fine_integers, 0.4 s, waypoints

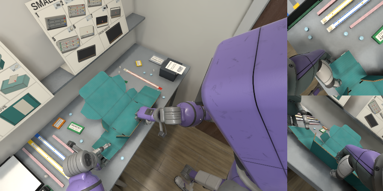R 453 -57 901, 16 0 -99, 97 19 16, 16, tips 16 31 125, 22 62 125, 5 60 125, -12 61 122. L 496 159 894, 6 -82 -57, 4 -57 82, 44, tips 14 -17 124, 21 -76 125, 4 -77 125, -13 -77 122. Base. Camera 253 192 1620, 34 -44 -83, -79 -62 0
45320,-5707,90117,19167,23279,1595,1593,1635,3054,12457,2210,6248,12451,479,6045,12473,-1224,6058,12177,49580,15940,89412,21817,747,411,4413,1438,-1735,12405,2127,-7638,12533,375,-7658,12509,-1282,-7709,12174,0,0,0

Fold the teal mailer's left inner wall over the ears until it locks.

48777,-7116,88687,21624,23324,-790,6820,1538,216,12445,2134,9360,12545,371,8872,12576,-1221,8934,12194,49605,15935,89397,21811,747,410,4363,1451,-1733,12407,2125,-7615,12532,380,-7610,12531,-1277,-7621,12167,5,-16,0
